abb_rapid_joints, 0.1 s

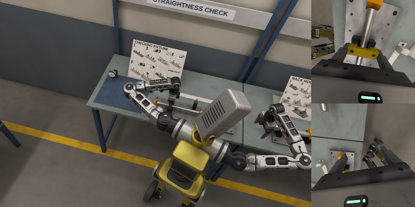R joints 129 64 -108 113 -68 100 -79, 370 -282 200, 0 0 -100, -80 -60 0, 100. L joints 90 79 -80 131 -83 98 -20, 314 297 100, 0 0 -100, 95 30 0, 80. Torso joints 371. Base. Camera -634 -30 1348, 56 26 -79, 52 -85 8
T_ROB_R: MoveAbsJ [129.2,63.9,-108.1,113.0,-67.6,99.6,-78.6], vmax, fine, tool0;
T_ROB_R: g_MoveTo 99.7;
T_ROB_L: MoveAbsJ [90.3,79.3,-80.1,131.3,-83.3,97.6,-20.0], vmax, fine, tool0;
T_ROB_L: g_MoveTo 79.5;
Set_torso [370.9];
Set_base [0.0,0.0,0.0];

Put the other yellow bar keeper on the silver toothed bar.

T_ROB_L: MoveAbsJ [90.0,79.4,-80.3,131.4,-83.6,97.3,-20.1], vmax, fine, tool0;
T_ROB_L: g_MoveTo 69.3;
Set_base [-0.1,0.0,0.0];
